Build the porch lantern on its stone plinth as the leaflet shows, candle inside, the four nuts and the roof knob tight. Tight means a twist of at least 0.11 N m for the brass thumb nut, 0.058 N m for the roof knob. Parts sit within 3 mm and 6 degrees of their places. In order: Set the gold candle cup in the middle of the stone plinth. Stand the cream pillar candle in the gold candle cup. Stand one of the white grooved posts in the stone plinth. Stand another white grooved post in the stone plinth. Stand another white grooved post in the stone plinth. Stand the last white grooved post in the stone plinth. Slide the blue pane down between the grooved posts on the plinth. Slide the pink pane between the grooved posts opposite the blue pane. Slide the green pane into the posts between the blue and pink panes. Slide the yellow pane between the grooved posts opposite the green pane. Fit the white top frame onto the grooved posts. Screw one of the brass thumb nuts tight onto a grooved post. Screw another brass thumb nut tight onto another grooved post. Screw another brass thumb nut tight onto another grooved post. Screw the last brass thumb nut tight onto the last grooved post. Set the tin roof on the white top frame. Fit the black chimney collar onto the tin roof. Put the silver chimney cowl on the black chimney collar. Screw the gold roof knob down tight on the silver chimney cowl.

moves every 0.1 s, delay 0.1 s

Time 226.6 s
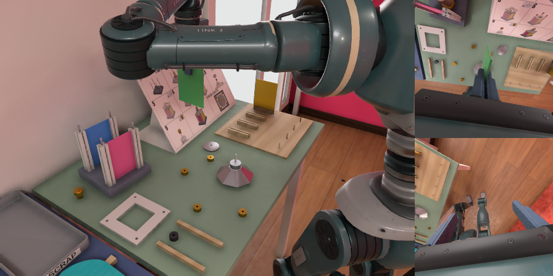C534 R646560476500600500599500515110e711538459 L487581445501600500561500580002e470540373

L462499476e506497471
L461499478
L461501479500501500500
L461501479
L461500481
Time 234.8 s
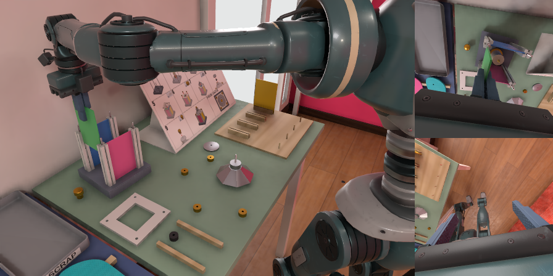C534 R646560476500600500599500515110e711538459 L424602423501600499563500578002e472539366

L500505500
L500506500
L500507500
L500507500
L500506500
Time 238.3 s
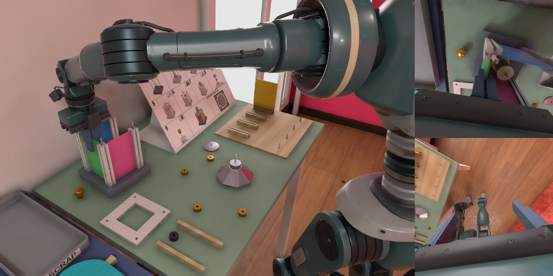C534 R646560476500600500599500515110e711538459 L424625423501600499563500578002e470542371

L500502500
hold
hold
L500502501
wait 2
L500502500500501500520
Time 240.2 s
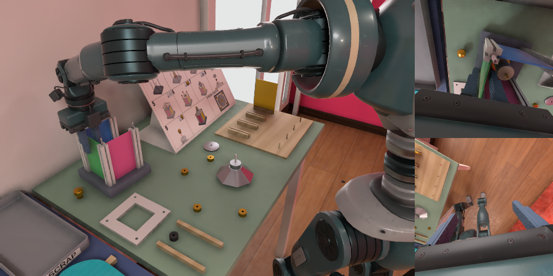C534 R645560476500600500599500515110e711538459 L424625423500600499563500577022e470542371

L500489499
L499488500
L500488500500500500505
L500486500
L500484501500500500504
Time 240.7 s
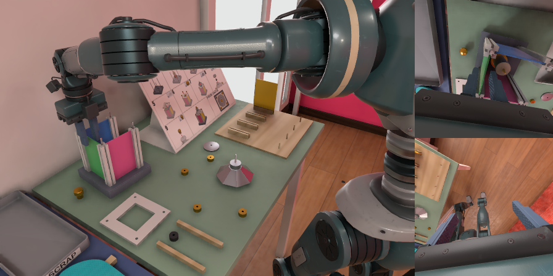C534 R645560476500600500599500515110e711538459 L424618423500600499563500577024e471541369

L500482501
L500480501
L500484500501500500500e500501495
L500489500e501502496
hold
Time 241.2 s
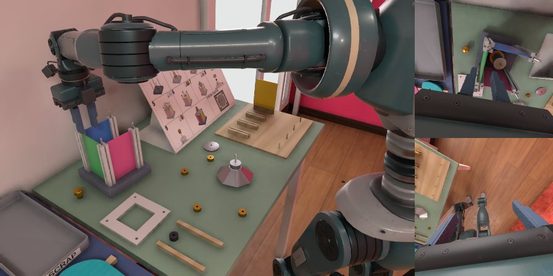C534 R646560476500600500599500515110e711538459 L424608423500600500563500577028e471540367

L500499500499500500505
L500500500
hold
L500500500500500500497
hold
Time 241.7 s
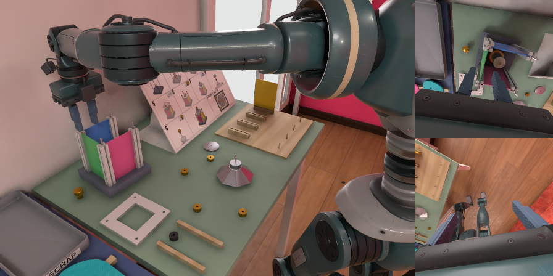C534 R646560476500600500599500515110e711539459 L424607423500600500563500577033e471540366

hold
L511499502
L522497504
L533494507
L540493509
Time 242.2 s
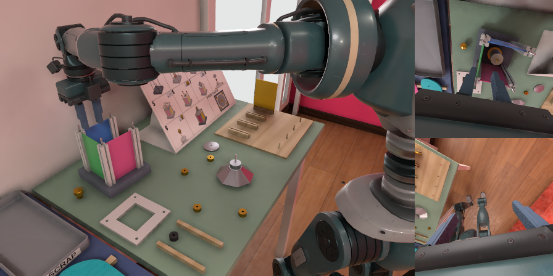C534 R645560476500600500599500515110e711539459 L428606424500600500563500577030e472539364

L543493511e503499488
L543493512
L542493513
L541495514
L540495517
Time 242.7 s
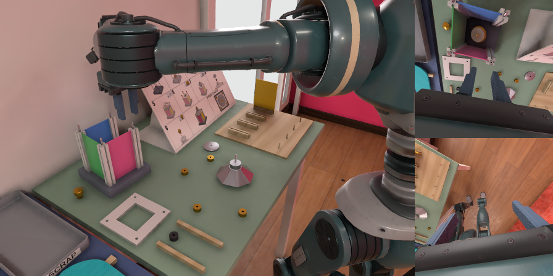C534 R646560476500600500599500515110e711538459 L451602430499600500563500577030e474538359

L539496518
L537497519
L535498521
L533500523
L532500526
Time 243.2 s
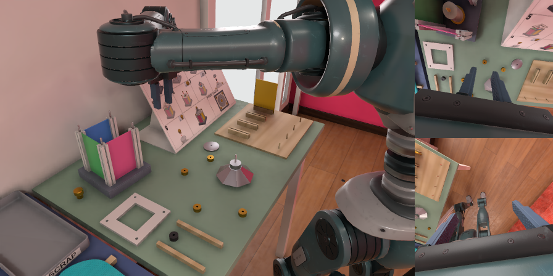C534 R646560476500600500599500515110e711538459 L473600440500600500563500577030e472539365

L532501528
L533502529500499500504
L533501531
L533500532501499499500
L534501535501498499500
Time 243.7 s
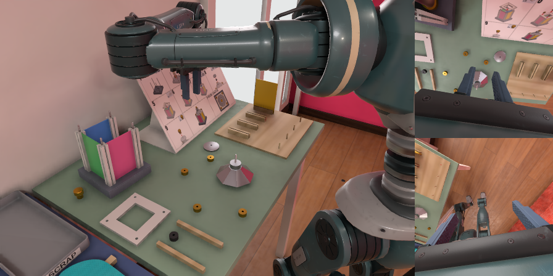C534 R645560476500600500599500515110e711538459 L491601456500600500563500578034e469544384

L535502538500498500500
L535502539e511507550
L534502538500498500500
L534502537
L534503536501498500505
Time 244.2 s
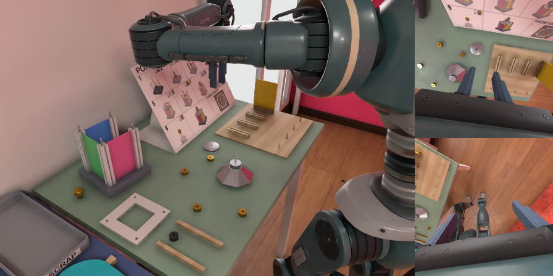C534 R646561476500600500599500515110e711538459 L510602477500600500560500580034e474549410

L533503536501498500500
L532503536
L531503535500498500500
L530504534
L527504531501499500500
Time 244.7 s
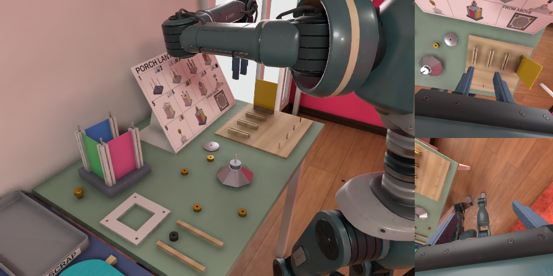C534 R645560476500600500599500515110e711538459 L529603497500600499557500582039e488552433

L524504529501499500500
L523503528501498500500
L523503527
L521504524
L518506521
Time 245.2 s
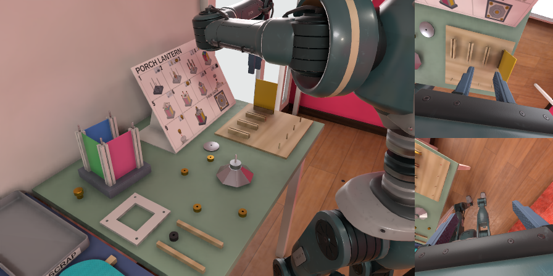C534 R645560476500600500599500515110e711538459 L543605513500600500555500584039e505553448

L515507517
L514509514
L513512513
L512515512
L511517510
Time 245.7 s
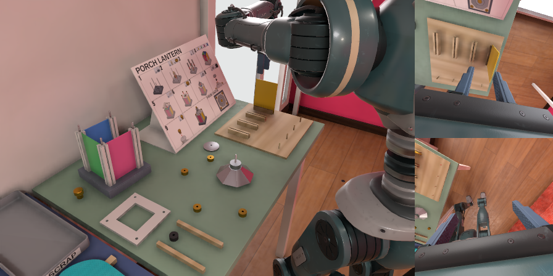C534 R646560476500600500599500515110e711538459 L551610523500600500555500584039e518554455

L510518509
L508515506
L505509504
L502504502
hold
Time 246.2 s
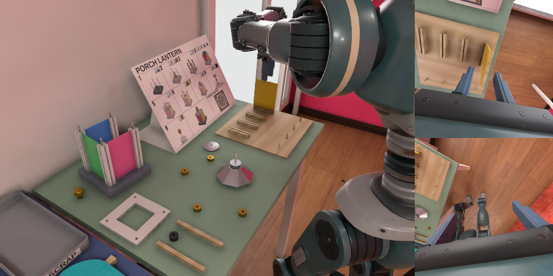C534 R646560476500600500599500515110e711538459 L556618527500600500555500584039e527557457

hold
L500503499
L500506499
L499508499
L499510499
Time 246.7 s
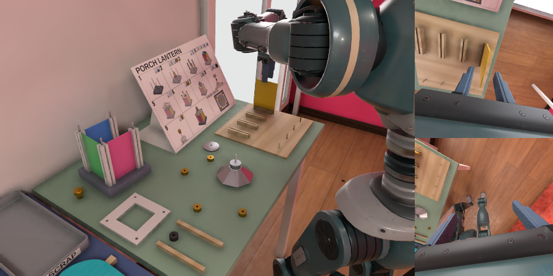C534 R646560476500600500599500515110e711538459 L556620527500600500555500584039e527558457

L499510499
L500508500
L500508500
L500508499500499500496
L500508499
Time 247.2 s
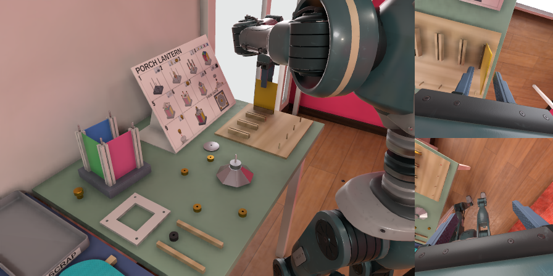C534 R646560476500600500599500515110e711538459 L556625526500600500555500584039e528560457

L500507500500500500494
L500506500
L500506500500500500494
L500506499
L500505499500500500497
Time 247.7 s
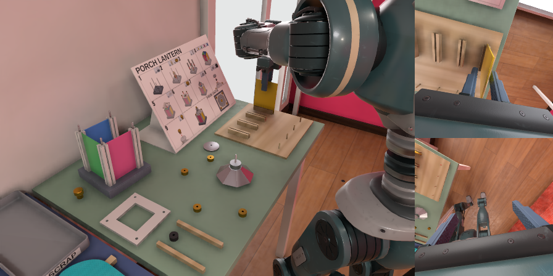C534 R646560476500600500599500515110e711538459 L556629526500600500554500584025e529562457

L500503500
L500502500
hold
hold
hold
L500500500500500500478
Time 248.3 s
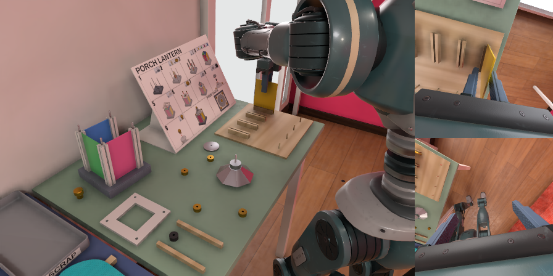C534 R645560476500600500599500515110e711538459 L556630526500600500554500584022e529563456

hold
hold
hold
L500500500
hold
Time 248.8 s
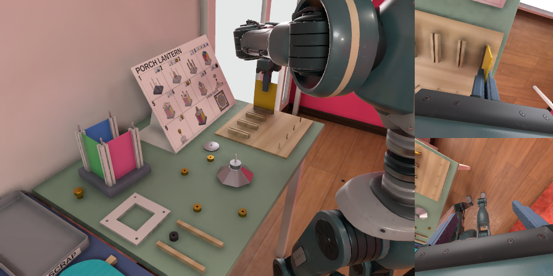C534 R646560476500600500599500515110e711538459 L556630526500600500554499584002e529563456

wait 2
L500499500
L500498500
L500496500
L499494500
L499493500
L499493500
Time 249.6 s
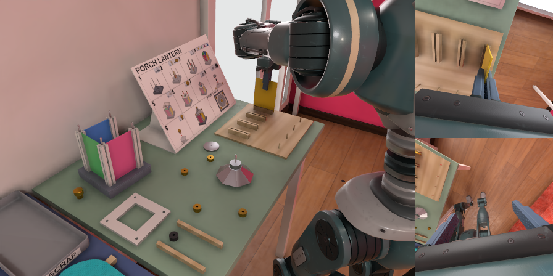C534 R646560476500600500599500515110e711538459 L556628526500600500554499584002e528562456

L499492500
L499491500
L500490500
L500488499
L499484497
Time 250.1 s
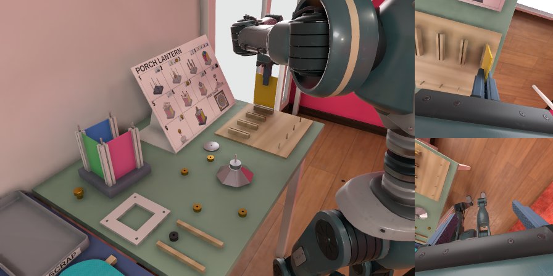C534 R645560476500600500599500515110e711538459 L556624526500600500554500584002e527560457

L497479495
L493473490
L490469484
L488471480
L487475478
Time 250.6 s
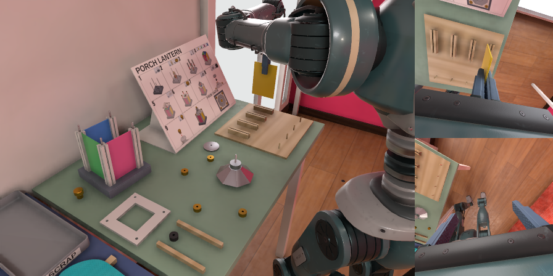C534 R646560476500600500599500515110e711538459 L552610520500600501554499584002e517555454

L486479476
L485481474
L481483472499501500500
L478484470
L476484468
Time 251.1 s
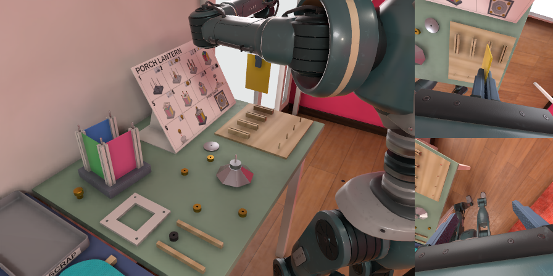C534 R646560476500600500599500515110e711538459 L543599506500600501555499584002e501551446

L473484466
L472485464499501500500
L471485463
L469486462499502500500
L468487462
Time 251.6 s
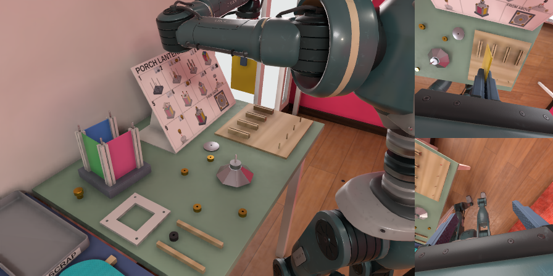C534 R646560476500600500599500515110e711538459 L528590486500600500556500583002e484548429

L468488462500501500500
L468489462
L467490462499501500500
L468491465499502500500
L468492467
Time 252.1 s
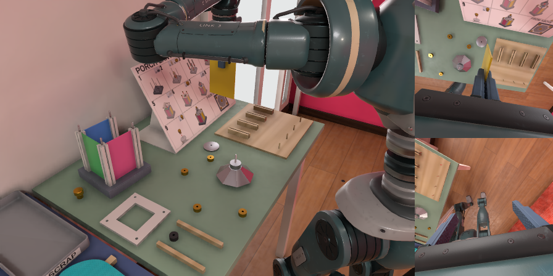C534 R645560476500600500599500515110e711538459 L510584465500600500558500581002e472545405

L468494469499501500500
L470495471499501500500
L471495474500502500500
L471496477
L470498480
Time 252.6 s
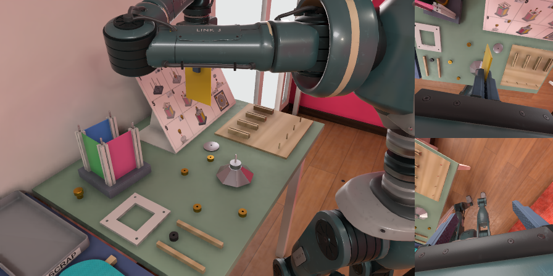C534 R646560476500600500599500515110e711538459 L493580449500600500560500580002e469542381

L466500484500501500500
L461500487
L458500490500501500500e502501486
L456499492500501501500
L457499495500501501500
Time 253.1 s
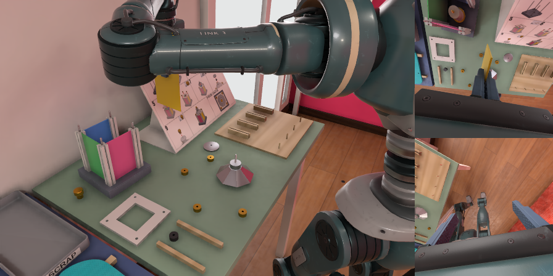C534 R646561476500600500599500515110e711538459 L472580441501600500562499579002e471540368

L458500497
L462501499500501501500
L466501500
L472501501
L477502502
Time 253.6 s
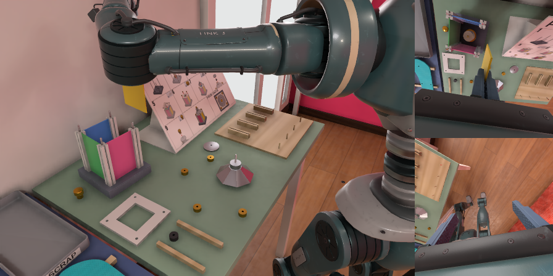C534 R645560476500600500599500515110e711538459 L451580440500600500563500578002e471540369

L480504503
L482506503500500500500
L486507503
L490507502
L495506501
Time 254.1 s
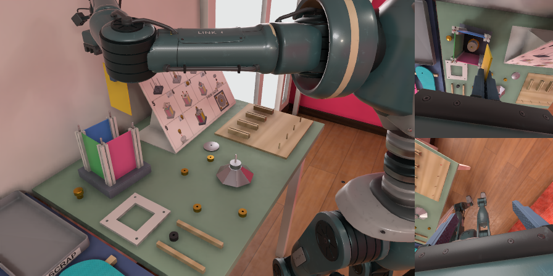C534 R645560476500600500599500515110e711538459 L441583442501600500563499578002e470541373

L499505500
L500505499
L500505499
L500504500
L500503500
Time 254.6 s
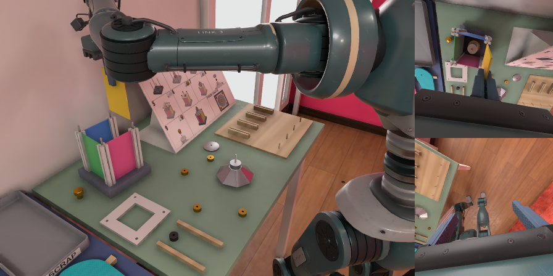C534 R646560476500600500599500515110e711538459 L440586442500600500563500578002e470541373

hold
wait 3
L500500501
L500501501
hold
L500502500
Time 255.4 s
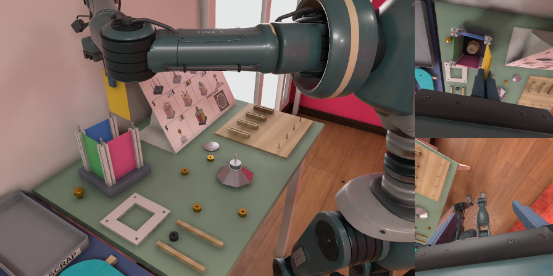C534 R645560476500600500599500515110e711538459 L440587442500600500563500578002e470541373

L500503500
L500503500
L500503500
L501504500
L501504500
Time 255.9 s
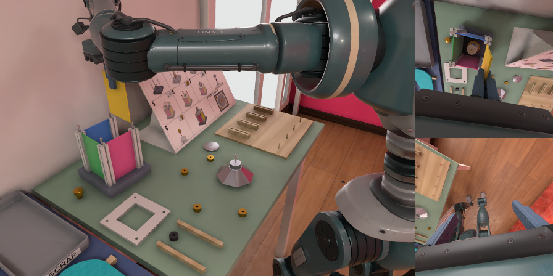C534 R645560476500600500599500515110e711538459 L440589442500600500563500578002e470541373

L500504500
L500504500
L500504500
L500503500
L500502500
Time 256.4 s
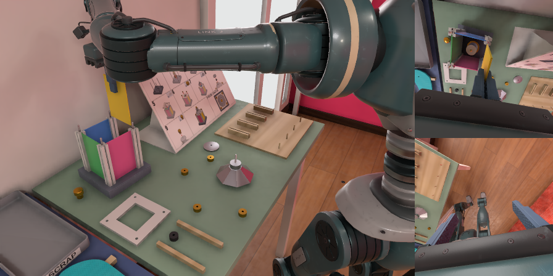C534 R645560476500600500599500515110e711538459 L440591442500600500563500578002e470541373

L500502500
hold
hold
L500500500
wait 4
L500501500
hold
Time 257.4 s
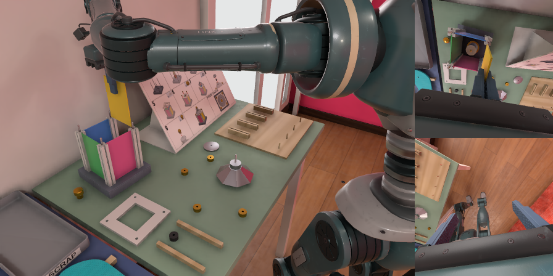C534 R646560476500600500599500515110e711538459 L440592442500600500563500578002e470541373

L500501500
L499501500
L499502500
hold
L501501500
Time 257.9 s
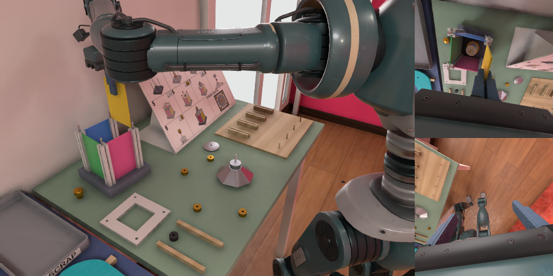C534 R645560476500600500599500515110e711538459 L440593442500600500563500578002e470541373

L501501500
L500501500
L500501500
L500502500
L500502500
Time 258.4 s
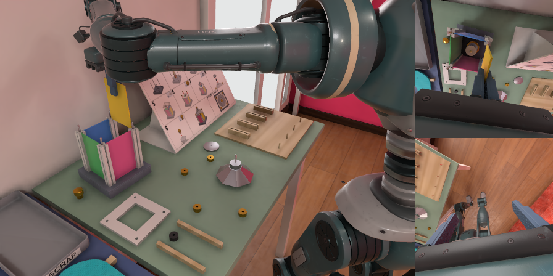C534 R645560476500600500599500515110e711538459 L440594442500600500563500578002e470541373

hold
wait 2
L500501500
L500502500
L500503501
L500504501
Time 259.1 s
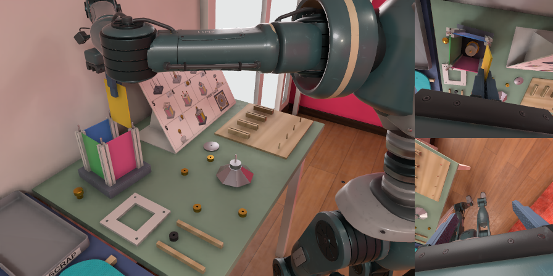C534 R646560476500600500599500515110e711538459 L440594442500600500563500578002e470541373

L500504500
L500504500
L500504500
L500504500
L500504500
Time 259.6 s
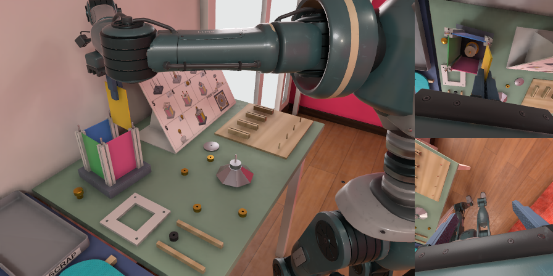C534 R646560476500600500599500515110e711538459 L440597442500600500563500578002e470542373

L500504500
L500504500
L500505500
L500505500
L500505500
